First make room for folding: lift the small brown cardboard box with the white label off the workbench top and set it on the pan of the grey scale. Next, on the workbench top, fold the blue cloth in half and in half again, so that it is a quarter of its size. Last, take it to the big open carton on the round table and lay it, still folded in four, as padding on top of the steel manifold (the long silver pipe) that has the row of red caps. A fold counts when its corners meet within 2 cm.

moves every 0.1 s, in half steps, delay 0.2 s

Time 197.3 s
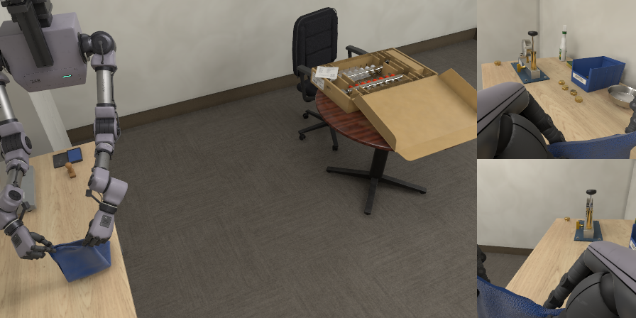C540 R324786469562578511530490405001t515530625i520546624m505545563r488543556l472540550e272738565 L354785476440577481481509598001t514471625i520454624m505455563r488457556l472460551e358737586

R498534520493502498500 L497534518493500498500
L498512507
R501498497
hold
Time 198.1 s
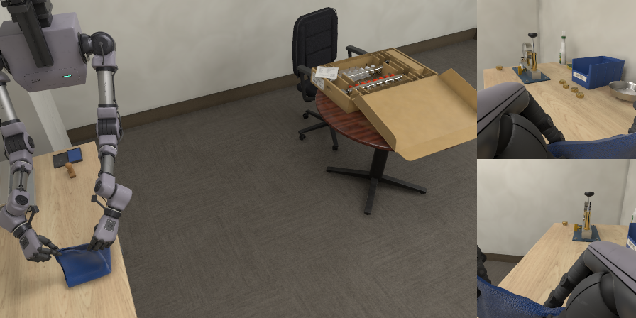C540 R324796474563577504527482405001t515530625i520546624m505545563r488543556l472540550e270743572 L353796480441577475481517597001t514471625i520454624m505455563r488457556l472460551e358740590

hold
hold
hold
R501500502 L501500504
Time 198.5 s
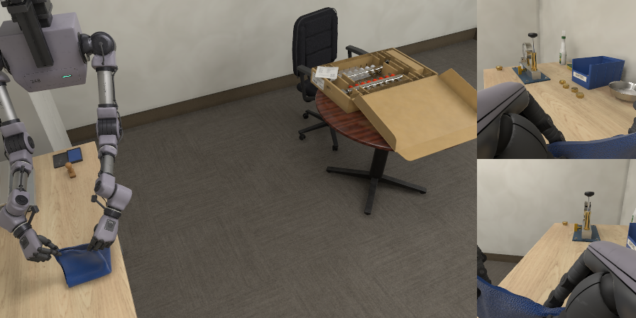C540 R324796474563577504527482405001t515530625i520546624m505545563r488543556l472540550e270743572 L353796480441577475481517597001t514471625i520454624m505455563r488457556l472460551e358740590

R504504518497500497500 L504504520496500499500
R507510535494500496500 L508510537493500498500
R507522546492500496500 L507520548492500496500
R505526540492500496500 L504524545493500498500
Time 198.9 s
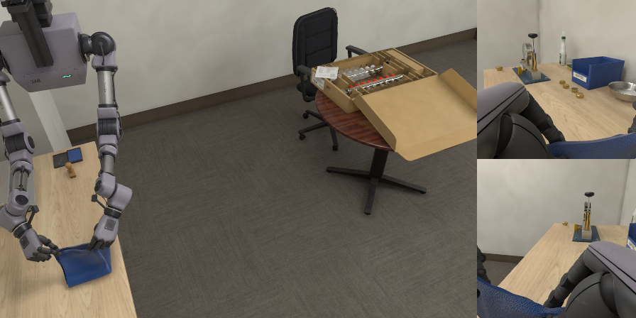C540 R324796475564577503527481406001t515530625i520546624m505545563r488543556l472540550e270743573 L354796481442577474481518597001t514471625i520454624m505455563r488457556l472460551e358741592

R502530533493500498500 L502528537491500499500
R500532532493500498500 L499534536491500499500
R500538532493500498500 L499540534493500498500
R496540527493500498500 L497540530493500498500
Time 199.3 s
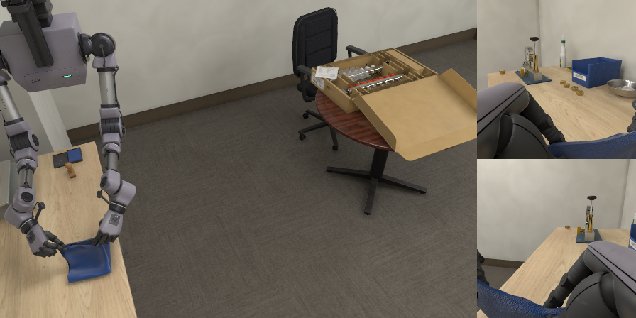C540 R325801483565576499527476407001t515530625i520546624m505545563r488543556l472540550e270747581 L355801489443577470482524595001t514471625i520454624m505455563r488457556l472460551e357747601

R499542521493500498500 L498542526493500498500
R498542520495500497500 L500544525493500498500
R498544520495500497500 L499544521494500500500
R499542515493500498500 L498544520494500500500
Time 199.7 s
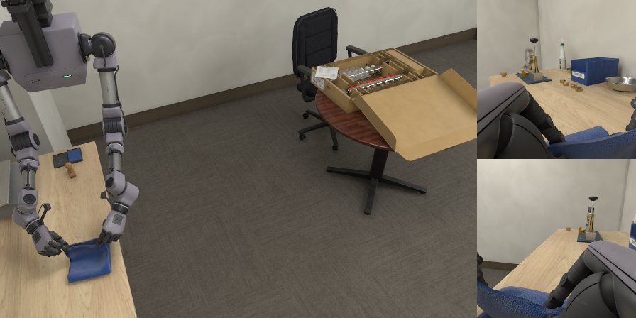C540 R325809489566575496526471408001t515530625i520546624m505545563r488543556l472540550e269749585 L354809496444576466482529594001t515471625i520454624m505455563r488457556l472460551e358749607

R499538511 L500534513
R497530505 L503526508
R499516503 L500512500
R500506500
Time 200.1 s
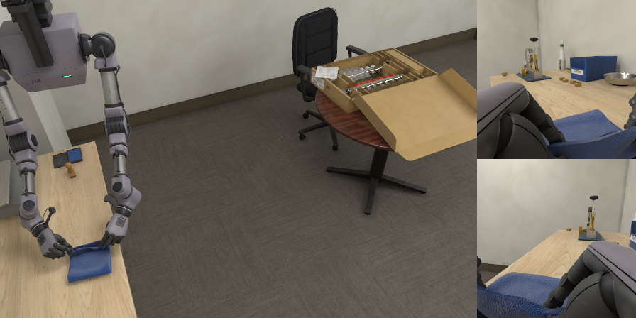C540 R325818492567574493526467409001t515530625i520546624m505545563r488543556l472540550e267749583 L354818500445575463482533593001t515470625i520454624m505455563r488457556l472460551e361750608

hold
hold
R501476489503498501500 L501478491504500499500
R504452480507498502500 L502456480508500499500
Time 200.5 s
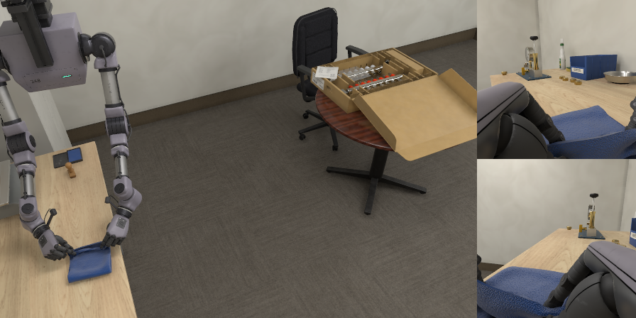C540 R325820492567574493526467409001t515530625i520546624m505545563r488543556l472540550e266748581 L354819500445575463482533593001t515471625i520454624m505455563r488457556l472460551e362749607

R507440470509500503500 L503442472509500501500
R506442468509500503500 L506444468509502503500
R507446464508500504500 L508450466509502503500
R510450459508500504500 L507452458509500503500
